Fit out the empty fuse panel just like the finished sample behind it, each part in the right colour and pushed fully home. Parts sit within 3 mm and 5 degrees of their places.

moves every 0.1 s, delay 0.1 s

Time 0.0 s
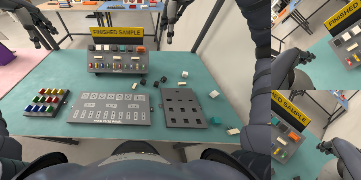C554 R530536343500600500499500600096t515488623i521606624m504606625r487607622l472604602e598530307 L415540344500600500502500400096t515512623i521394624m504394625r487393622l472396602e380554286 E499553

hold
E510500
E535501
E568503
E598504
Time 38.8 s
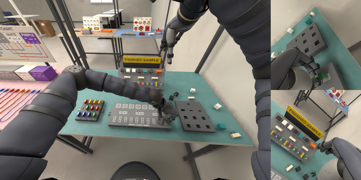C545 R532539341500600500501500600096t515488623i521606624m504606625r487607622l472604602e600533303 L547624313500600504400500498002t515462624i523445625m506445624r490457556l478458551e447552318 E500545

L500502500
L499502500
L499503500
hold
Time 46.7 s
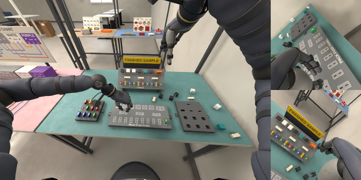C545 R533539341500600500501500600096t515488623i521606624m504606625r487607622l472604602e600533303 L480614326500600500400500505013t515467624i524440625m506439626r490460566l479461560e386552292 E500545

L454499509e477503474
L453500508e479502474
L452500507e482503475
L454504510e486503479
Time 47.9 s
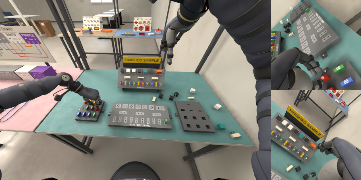C545 R533539341500600500501500600096t515488623i521606624m504606625r487607622l472604602e600533303 L436621337500600500400500505013t515467624i524440625m506439626r490460566l479461560e373557275 E500545

hold
hold
L501502500
L501505500500501500500
L501509500
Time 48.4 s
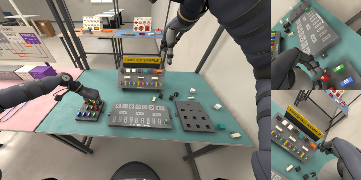C545 R532539341500600500501500600096t515488623i521606624m504606625r487607622l472604602e600533303 L437621337500600500400500505013t515467624i524440625m506439626r490460566l479461560e374557276 E500545

L501511501
L501511500
L501509500
L501507500
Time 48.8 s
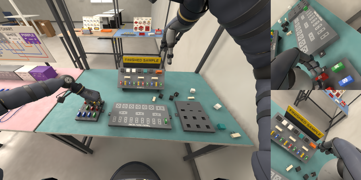C545 R532539341500600500501500600096t515488623i521606624m504606625r487607622l472604602e600533303 L437626337500600500400500506013t515467624i524440625m506439626r490460566l479461560e374559276 E500545

L500504500
hold
L500500500
hold
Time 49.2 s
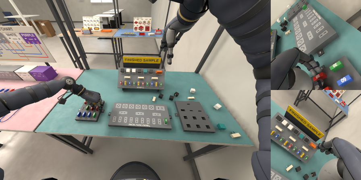C545 R532539341500600500501500600096t515488623i521606624m504606625r487607622l472604602e600533303 L437627337500600500400500506013t515467624i524440625m506439626r490460566l479461560e374559277 E500545

hold
Lt500495500i500504500m500506500
hold
Li500504500m500506499
Lt500501500m500501499
Lt501495498m500503498r500500499
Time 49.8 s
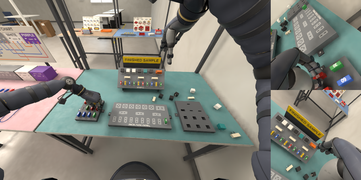C545 R532539341500600500501500600096t515488623i521606624m504606625r487607622l472604602e600533303 L437627337500600500400500506007t515465625i524443625m507443626r490460566l479461560e374559277 E500545

Lt501490497i499502499m499504498r500500497l500499498
Lt501486496i499504499m499505498l501500497
Lt501488496i499504498r500500497l501500497
Li499505498m500506498r500500497l501500498
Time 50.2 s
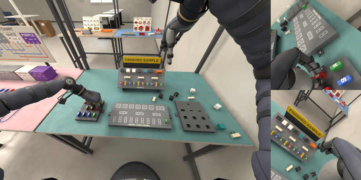C545 R532539341500600500501500600096t515488623i521606624m504606625r487607622l472604602e600533303 L437627337500600500400500506005t515463624i524442625m506443625r490460563l479461557e374559277 E500545

L500499500i499506498l500500498
L500496500t501490497r500500497l500500498
L500492499
L500489499i499505498r500500497l500499498e499494499
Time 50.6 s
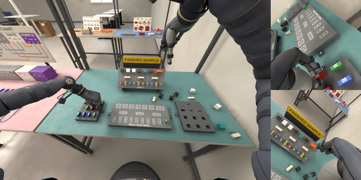C545 R532539341500600500501500600096t515488623i521606624m504606625r487607622l472604602e600533303 L437626337500600500400500506005t515463624i524443625m506444626r491460560l479461555e374559276 E500545

L500487499e499493499
L500486500e499494499
L500487500r499499498l500499498e499495499
L500489500
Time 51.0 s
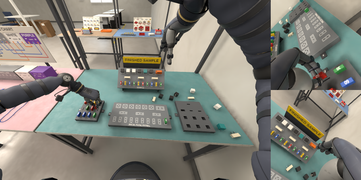C545 R533539341500600500501500600096t515488623i521606624m504606625r487607622l472604602e600533303 L437620337500600500400500506005t515463624i524443625m506444626r490460558l479460553e374556276 E500545

L500491500
L500493500r500499499l500499499
L500496500
hold
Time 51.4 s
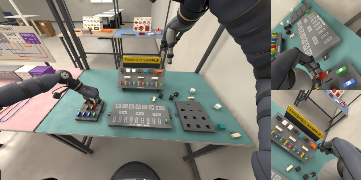C545 R532539341500600500501500600096t515488623i521606624m504606625r487607622l472604602e600533303 L437617337500600500400500506005t515463624i524443625m506444626r490458556l478458551e373555275 E500545

Lr500498499
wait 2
L507500496
L515500491500501499500
L524500486
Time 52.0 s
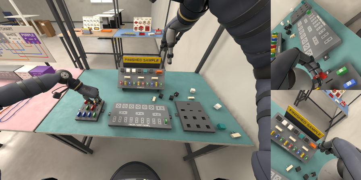C545 R532539341500600500501500600096t515488623i521606624m504606625r487607622l472604602e600533303 L439617336500600500400500506005t515463624i524443625m506444626r490457555l478458551e374555275 E500545

L530501482499501498500
L534501480
L535501479499501498500e504498507
L535501479499502498500
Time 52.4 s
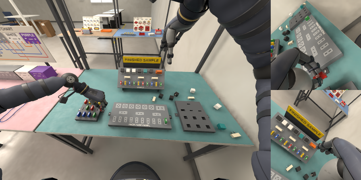C545 R532539341500600500501500600096t515488623i521606624m504606625r487607622l472604602e600533303 L452617328502600499400502508005t515463624i524443625m506444626r490457555l478458551e375556278 E500545

L534501480
L530506483499501499500
L524510487
L515511492
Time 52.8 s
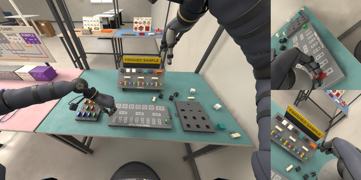C545 R532539341500600500501500600096t515488623i521606624m504606625r487607622l472604602e600533303 L466620320504600498401504510005t515463624i524443625m506444626r490457555l478458551e378557283 E500545

L506510496
L501506499
hold
L500500500
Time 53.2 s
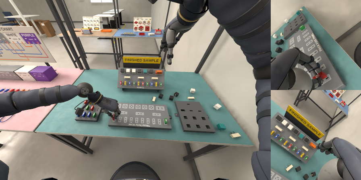C545 R533539341500600500501500600096t515488623i521606624m504606625r487607622l472604602e600533303 L469623318504600498401504510005t515463624i524443625m506444626r490457555l478458551e379558283 E500545

hold
hold
L499501500502499500500
L499502500503498500500
L500501499502498500500
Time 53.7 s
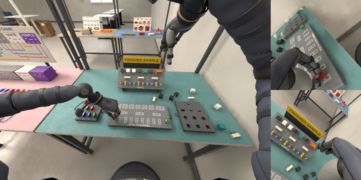C545 R532539341500600500501500600096t515488623i521606624m504606625r487607622l472604602e600533303 L469623319504600500400504508005t515463624i524443625m506444626r490457555l478458551e378558283 E500545

L500500499
hold
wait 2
L500501500500500501500
Lt500489496e502496503
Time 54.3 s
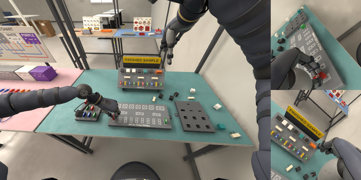C545 R532539341500600500501500600096t515488623i521606624m504606625r487607622l472604602e600533303 L469624318504600500400504508005t515463624i524443625m506444626r490457555l478458551e378558282 E500545

L500501500
L500501500
L500502500
L500502500
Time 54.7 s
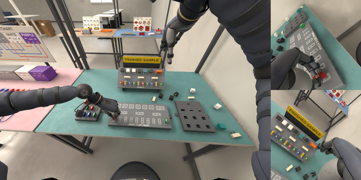C545 R532539341500600500501500600096t515488623i521606624m504606625r487607622l472604602e600533303 L469624318503600500400503508005t514463624i524443625m506444626r490457555l478458551e378557283 E500545

L500502500
hold
hold
hold
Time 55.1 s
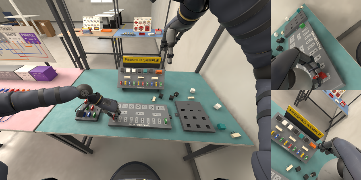C545 R532539341500600500501500600096t515488623i521606624m504606625r487607622l472604602e600533303 L469624319503600501400503508005t514463624i524443625m506444626r490457555l478458551e378557283 E500545

L499503500t501482493i498508497m499510495r500501501l500500501
L500505500t503473488i497513495m499514492
L500505500t503472487m499515492
L500505500t503472487i498513494r500499500
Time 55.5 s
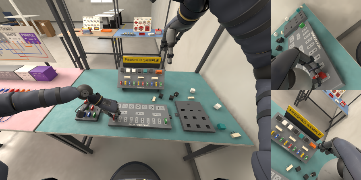C545 R532539341500600500501500600096t515488623i521606624m504606625r487607622l472604602e600533303 L469625319503600501400503508003t514462624i523444625m507444625r490458556l478458552e378557283 E500545

L499506500l500500499
L499506500
L499507500
L500508500
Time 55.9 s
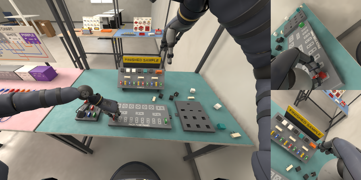C545 R532539341500600500501500600096t515488623i521606624m504606625r487607622l472604602e600533303 L469626319503600501400503508003t515462624i523444624m508444625r490457556l478458551e378558283 E500545

L500507500
L499507500
L499509500
L500510500
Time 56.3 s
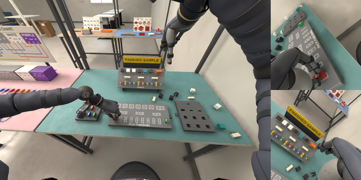C545 R532539341500600500501500600096t515488623i521606624m504606625r487607622l472604602e600533303 L469627319503600501400503508003t515462624i523444624m508445625r490457556l478458551e379558284 E500545

L499512500t504471486r499500499
L499513500
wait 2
L499510500
L499507500
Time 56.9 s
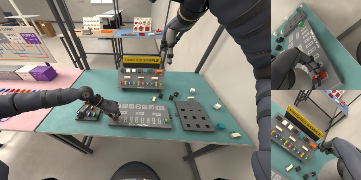C545 R532539341500600500501500600096t515488623i521606624m504606625r487607622l472604602e600533304 L469627319504600502400503508003t515462623i523444624m508445624r489457556l478458551e379559284 E500545

L499504500
L500502500
L500499500
L500497500
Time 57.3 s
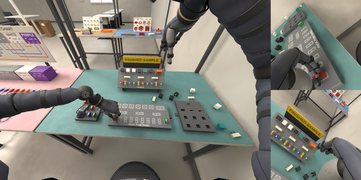C545 R532539341500600500501500600096t515488623i521606624m504606625r487607622l472604602e600533303 L469626319503600501400503508003t515462623i523444624m508445625r489457556l478458551e379558283 E500545

L500497500
L500497500
hold
hold
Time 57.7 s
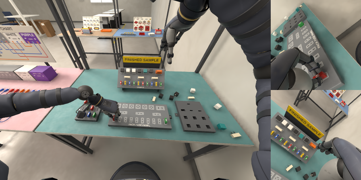C545 R532539341500600500501500600096t515488623i521606624m504606625r487607622l472604602e600533303 L469626318503600500400503508003t515462624i524444624m508444625r489457556l478458551e379558283 E500545

L500498500t502485495i499507498m498508497
L500499500t500501500i500501500m500501500
Lt500502500i500499500m500499500
Lt500502499i500497499m501497499
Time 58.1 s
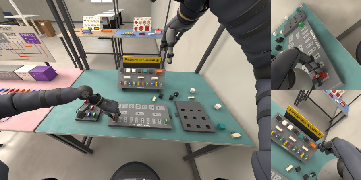C545 R532539341500600500501500600096t515488623i521606624m504606625r487607622l472604602e600533303 L469626319503600501400503508007t515465624i524443625m508443626r489457556l478458551e378558283 E500545

Lt500501499
Lt500501500i500498500
L500500499i500500501
L500493499t500501501m499498501r500502504l501502504
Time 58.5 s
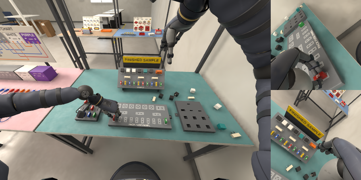C545 R532539341500600500501500600096t515488623i521606624m504606625r487607622l472604602e600533303 L469626319503600500400503508011t515466624i524440625m509441625r489457556l478458551e379558283 E500545

L498485501i500500501m498498500r500501504l500501503
L491480509500499502500r500502507l501502506
L482481518500498503500t500501500i500499500r500501504l501501503e498488498
L475488525m499500500r500500503l501500502
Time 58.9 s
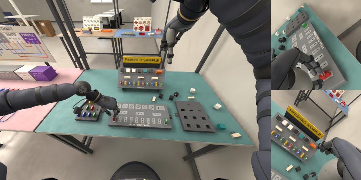C545 R533539341500600500501500600096t515488623i521606624m504606625r487607622l472604602e600533303 L465618323501600501400501506012t515467624i524440625m507439625r490459562l478461556e377555282 E500545

L471496529500500501500r500500502l500500502
L470501530
L470501530r500500502
L469501530r500500502l501500502
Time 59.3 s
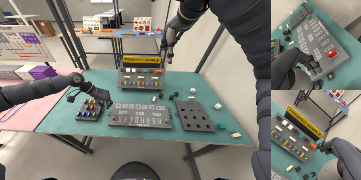C545 R533539341500600500501500600096t515488623i521606624m504606625r487607622l472604602e600532303 L452617335500600501400500506013t515467624i524440625m506439625r490459564l478461558e377555281 E500545

L470502529
L474505526r500501501e505501507
L479508521
L485509514
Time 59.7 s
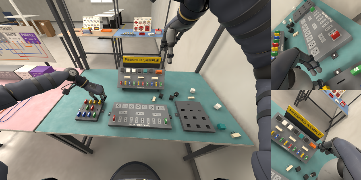C545 R532539341500600500501500600096t515488623i521606624m504606625r487607622l472604602e600533303 L440620347500600500400500506013t515467624i524440625m506439625r490460566l479461559e379557284 E500545

L490507509
L495503505
hold
hold
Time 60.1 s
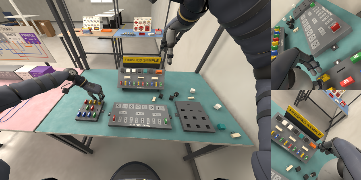C545 R533539341500600500501500600096t515488623i521606624m504606625r487607622l472604602e600533303 L438622349500600501400500506013t515467624i524440625m506439625r490460566l479461560e380558285 E500545

L500502500
L500505500
L501508499499500500500
L501509499
L500509500
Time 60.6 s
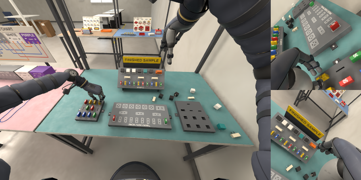C545 R533539341500600500501500600096t515488623i521606624m504606625r487607622l472604602e600533303 L438624349500600500400500506013t515467624i524440625m506439625r490460566l479461560e380559285 E500545

L500508501
L500506500
L500503500
L500501500
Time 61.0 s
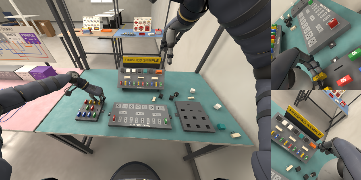C545 R532539341500600500501500600096t515488623i521606624m504606625r487607622l472604602e600533303 L438628349500600500400500506013t515467624i524440625m506439625r490460566l479461560e381561286 E500545

hold
hold
Lt500497500i500504500m500504500
Lt500496500
Lt500496500i500505500m500504500
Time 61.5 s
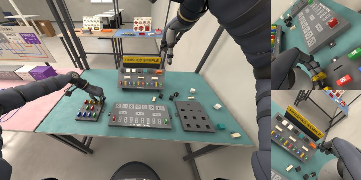C545 R532539341500600500501500600096t515488623i521606624m504606625r487607622l472604602e600533303 L438628349500600500400500506008t515465624i524442625m506442625r490460566l479461560e381561286 E500545

Lt500496500i500505500m500505500
Lt500500499i499500500m500501500
Lt500495498i499502499m500501499
Lt501490497i499503498m500502498r500500497l500500498
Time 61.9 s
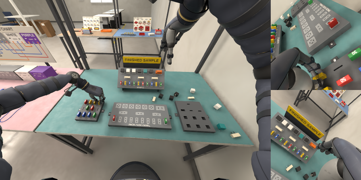C545 R532539341500600500501500600096t515488623i521606624m504606625r487607622l472604602e600533303 L438628349500600500400500506007t515466624i524444626m506443626r490460566l479461560e381561286 E500545

Lt501488497i499505498m500504498
Ll501500497
Li499506498m499506498r500500497
L500497500l501500498
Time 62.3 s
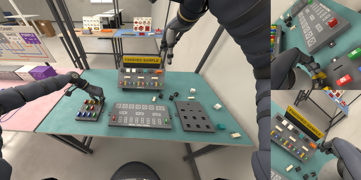C545 R532539341500600500501500600096t515488623i521606624m504606625r487607622l472604602e600533303 L438628349500600500400500506005t515463624i524444625m507443625r490460563l479461557e381561286 E500545

L500495500r500500497l500500498
L500491500
L500488500r500499497l500500498
L500486499
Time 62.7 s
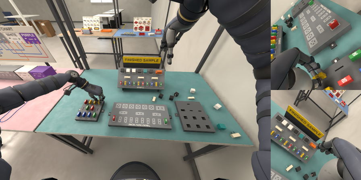C545 R532539341500600500501500600096t515488623i521606624m504606625r487607622l472604602e600533303 L438624349500600500400500506005t515463624i524444625m506443625r490460560l479460554e380559285 E500545

L501486499r500499497l500499498e498491498
L501488500
L500490500
L500493500r500499499l500499499
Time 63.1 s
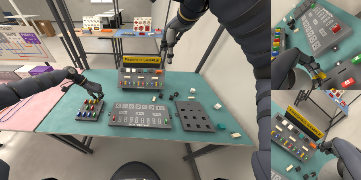C545 R532539341500600500501500600096t515488623i521606624m504606625r487607622l472604602e600533303 L438619349500600500400500506005t515463624i524444625m506443625r490459557l479460552e380556285 E500545

L500495500
hold
L500499500m500505497r500499499l500499499
hold
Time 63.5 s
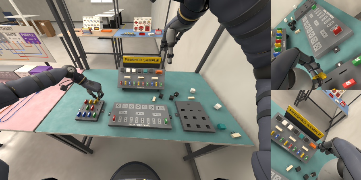C545 R532539341500600500501500600096t515488623i521606624m504606625r487607622l472604602e600533303 L438617349500600500400500506005t515463624i524444625m506443625r490458556l478458551e380556285 E500545

hold
L507497494501498500500
L515495488502496499500
L524494480503496498500
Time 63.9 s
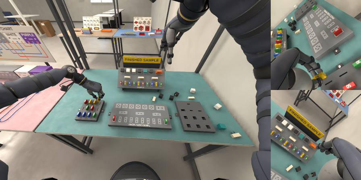C545 R532539341500600500501500600096t515488623i521606624m504606625r487607622l472604602e600533303 L441616347500600501400500503005t515463624i524444625m506443625r490457556l478458551e378555283 E500545

L532495474502497498500
L536498471501498499500
L537500470e500494501
L537501470
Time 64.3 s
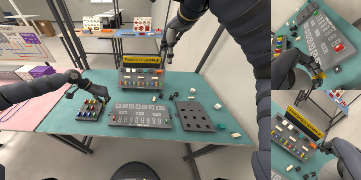C545 R532539341500600500501500600096t515488623i521606624m504606625r487607622l472604602e600533303 L456615335502600503400502500005t515463624i524444625m506443625r490457556l478458551e377554281 E500545

L537500471
L537501471
L536502472
L530508477
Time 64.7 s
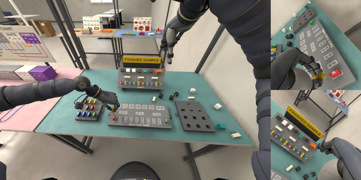C545 R532539341500600500501500600096t515488623i521606624m504606625r487607622l472604602e600533303 L472616322502600503400502500005t515463624i524444625m506443625r490457556l478458551e380553285 E500545

L522515484e509501512
L512517491
L504514497
L500509499
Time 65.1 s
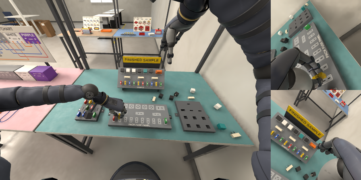C545 R532539341500600500501500600096t515488623i521606624m504606625r487607622l472604602e600533303 L478622318502600503400502500005t515463624i524444625m506443625r490457556l478458551e382554288 E500545

hold
hold
hold
L500500501499501501500
L499500501498501503500
